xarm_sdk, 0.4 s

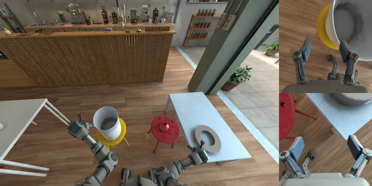R 351 -498 607, 35 -26 -90, -57 -82 1, 96. L 484 442 788, 41 8 -91, 35 -94 7, 66. Base. Head 0 46. Camera 120 0 1599, 69 0 -72, 0 -100 0
right.set_servo_cartesian([350.9, -498.4, 607.3, 179.2, -26.0, -34.7])
right.set_gripper_position(850)
left.set_servo_cartesian([484.1, 441.9, 787.6, 175.6, -24.3, 22.1])
left.set_gripper_position(581)
base.move(0.0, 0.0, 0.0)
head.move(0.1, 45.9)

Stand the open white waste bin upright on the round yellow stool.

right.set_servo_cartesian([351.1, -498.4, 607.3, 179.3, -25.9, -34.7])
left.set_servo_cartesian([462.5, 442.1, 797.4, 175.4, -23.6, 22.2])
